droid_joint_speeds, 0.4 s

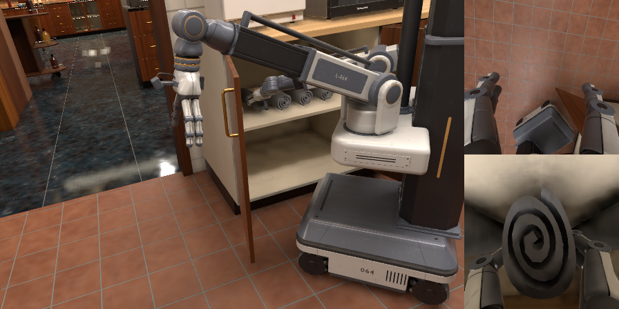R joints -2 76 25 -59 -47 -12, 629 -302 561, 60 -60 -53, 71 70 0, 52, tips 0 -38 145, 12 30 146, -12 32 146. L joints 50 115 192 0 -103 90, 438 635 814, 14 16 -98, 77 -64 0, 126, tips 0 75 145, 12 -74 147, -12 -74 147. Torso joints 284. Camera -29 1296 1142, 41 -79 -45, -91 -41 -9

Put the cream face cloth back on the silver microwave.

[0.00, 0.02, -0.003, 0.02, -0.01, -0.02, 0.73, 0.000, 0.000, 0.000, 0.000, 0.000, 0.000, 0.000, 0.000, 0.000, 0.00, 0.00, 0.000, 0.00, 0.00, 0.00, 0.00, 0.000, 0.000, 0.000, 0.000, 0.000, 0.000, 0.000, 0.000, 0.000, 0.000]
